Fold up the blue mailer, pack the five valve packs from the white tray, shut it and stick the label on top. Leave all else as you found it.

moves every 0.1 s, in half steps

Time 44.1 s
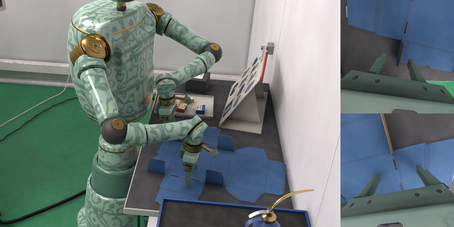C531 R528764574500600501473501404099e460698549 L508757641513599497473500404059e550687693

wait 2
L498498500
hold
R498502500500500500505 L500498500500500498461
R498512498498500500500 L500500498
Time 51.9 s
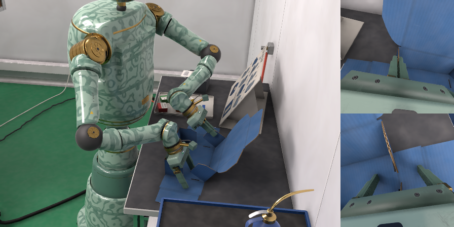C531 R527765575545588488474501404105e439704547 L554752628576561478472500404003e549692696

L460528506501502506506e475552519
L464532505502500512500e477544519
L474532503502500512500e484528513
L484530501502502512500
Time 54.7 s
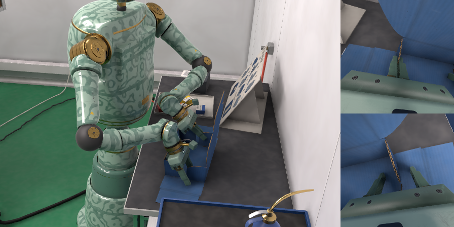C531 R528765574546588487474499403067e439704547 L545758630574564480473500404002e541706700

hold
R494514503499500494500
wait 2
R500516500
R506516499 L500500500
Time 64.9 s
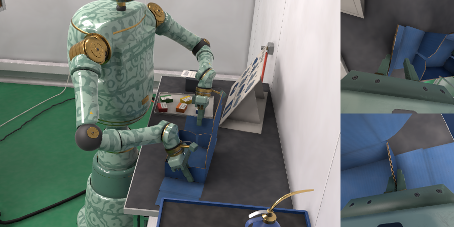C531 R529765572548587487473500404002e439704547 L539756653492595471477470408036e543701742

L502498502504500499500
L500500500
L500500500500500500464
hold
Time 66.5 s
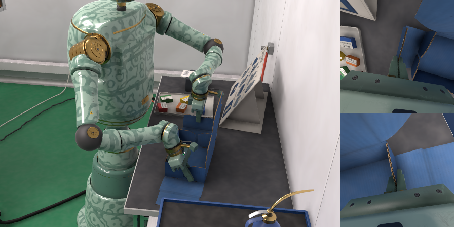C531 R529765573548587487474501404002e439704547 L537747647504598518477518405002e554688706

L490482467535500491500e490458396
L490486467535502491500e480458398
L490488467535502491500
L491486475529502492518
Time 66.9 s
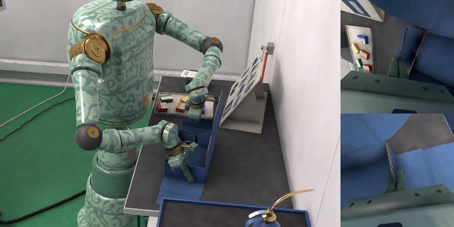C531 R529765573548587488474501404002e439704547 L536743640510588547480548415002e550678684

L503470514506502497500
L516456560480504502500
L524468583467502507500
L524494583463500509490
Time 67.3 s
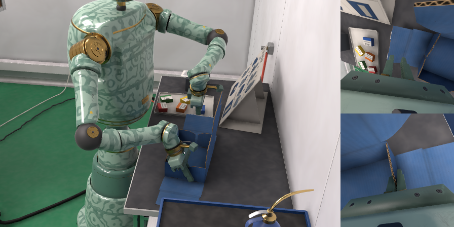C531 R529765573548587488474501403002e439704547 L538737652509594534477535409017e556673696

L524518581463500509500
L524536579463500509490
L519558568463500509500e461578656
L516574548465500509500
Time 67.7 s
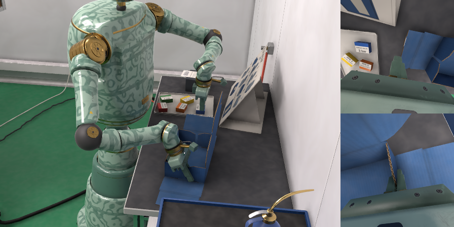C531 R529765572548587488474501403002e439704547 L542746667501600508476508403000e554686730

L507580513465500509500
L498572480463500507500
L490542449465500507500
L485508432467500509515
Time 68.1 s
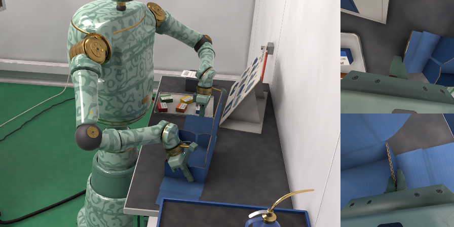C531 R529765572548587488474501403002e439704547 L541758662495598483476482405000e545697743

L485478432471500508500
L487464443475500507540
L488458449482500503500
L486458452490500502516
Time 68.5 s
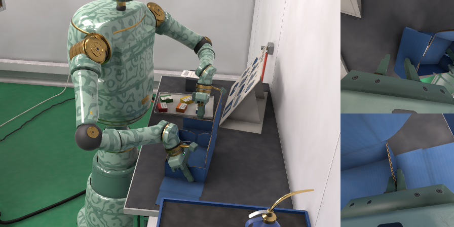C531 R529765572548587488474501403002e439704547 L539752652492595468477467408040e544699741

L485466444
L483478436498500502504
L482494430
L482506430500500500494
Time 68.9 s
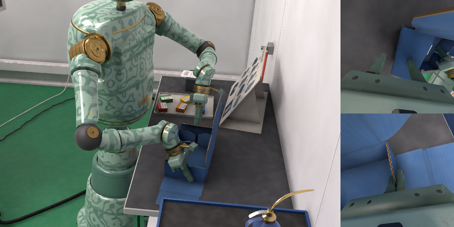C531 R529765572548587488474501404002e439704547 L535747637491594467478465409056e547700729

L484516440
L488524451502500500493
L499524464508500498500
L509522472514500497500
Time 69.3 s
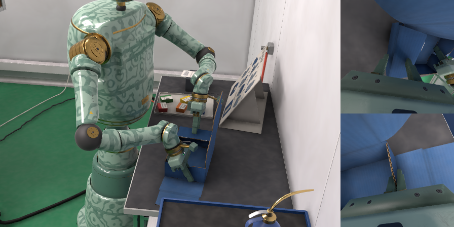C531 R529765572548587487474501404002e439704547 L533751628492595470477469408047e546702717

L515516483517500491500
L515516493516500487500
L514514497513498485500
L514514497513498483496
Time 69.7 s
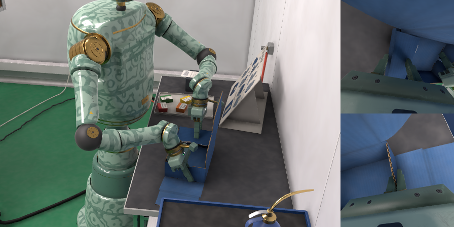C531 R529765572548587487474501404002e439704547 L536754626501598480475481405047e547700709

L514514497513498483500
L514516497511498484495
L514514497511498482500
L514516499510498480490
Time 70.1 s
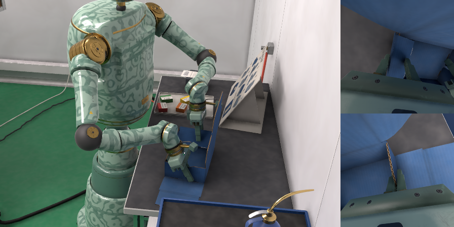C531 R529765572548587487473501404002e439704547 L539756626514598488475492404031e546700704

L515520501509496476493
L513522504506496470495
L507520507500498467500
L504518509496498470490
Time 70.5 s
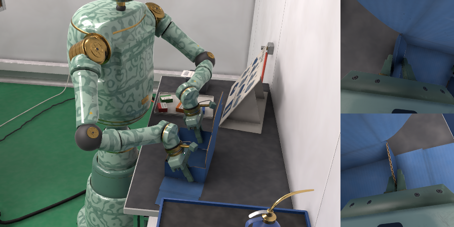C531 R529765572548587487473501404002e439704547 L540759626533594491476499403026e545701700

L504522511496500478500
L502524508497500484500
L502528508498500488500
L501524506498500488483
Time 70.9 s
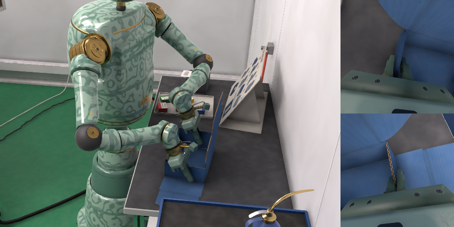C531 R529765572548587487473501404002e439704547 L541763628547588488476499403011e543704701

L501516506
hold
hold
hold
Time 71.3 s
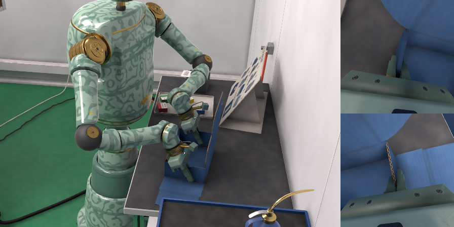C531 R529765572548587487473501404002e439704547 L541763628549587489476501403008e542705700

hold
hold
hold
hold
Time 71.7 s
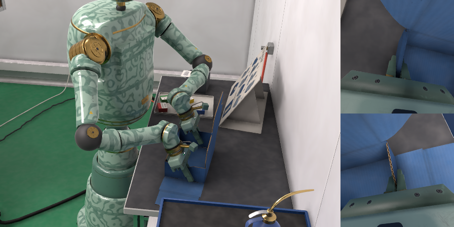C531 R529765572548587487473501404002e439704547 L541763628549587489476501403008e542705700

hold
L500522500496500501509
L500532500
L500538500
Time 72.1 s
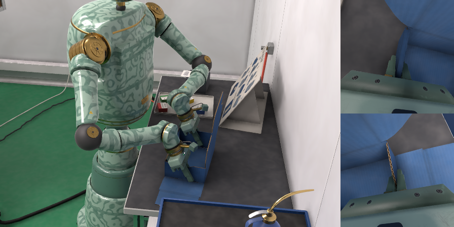C531 R529765572548587487473501404002e439704547 L541764628549586488475500403010e542705701

L500532502500498502509
L500532500
L502528500
hold
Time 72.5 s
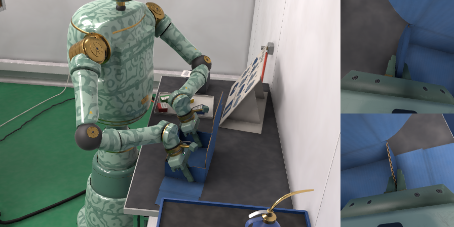C531 R529765572548587487473501404002e439704547 L540766628547588488476500403010e541706701

hold
L504528499
L504530499
hold
L504528501
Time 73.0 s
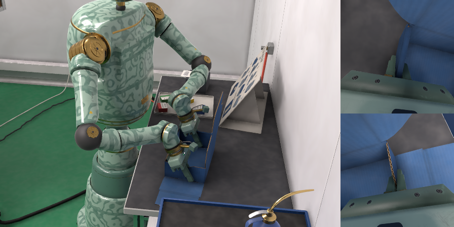C531 R529765572548587487473501404002e439704547 L540766628546588489476500403010e541706701

L504514501
L504502501497500494518
L504498499
L504498499
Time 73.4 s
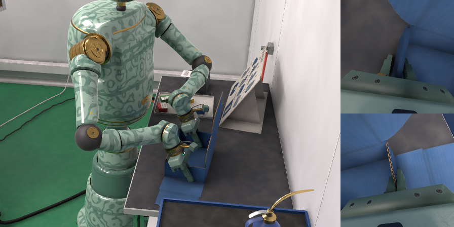C531 R529765572548587487473501404002e439704547 L540765628547588488476499403028e541706701

hold
hold
hold
R500496498497500505528 L500502500500500498472
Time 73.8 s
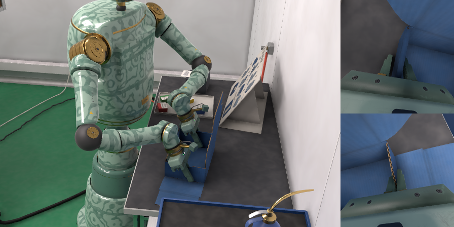C531 R529765572548587487473501404002e439704547 L541765628548587488476499403027e541706701

R500476498498498509540 L500500500
R502444498501498516540 L500500500500500500500
R502422500505498526527
R502412502509500533500 L500500508
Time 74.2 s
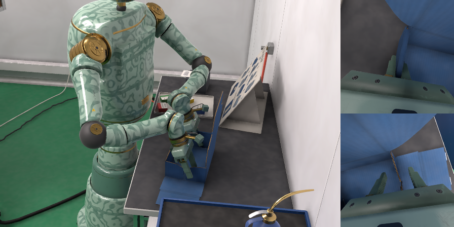C531 R529756572538592489475499403059e443700544 L541765628548587488476500403009e541706701

R500414500511500535508 L501500516
R483442487509500527500 L501500528
R464478470510498518508 L503500536
R454502462509498515500 L502500540
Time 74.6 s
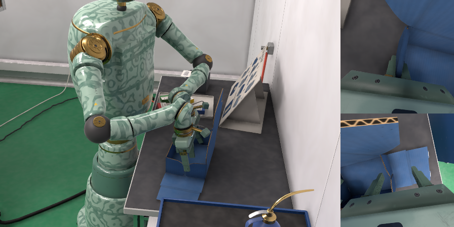C531 R525744569520598495475500403075e448692541 L541765634548587488476500403009e542706706

R454514462509500513508 L502500542
R459526467509500513500 L505500544e511492537
R466536474509498513508 L503500538
R474548481508498511500 L503500528
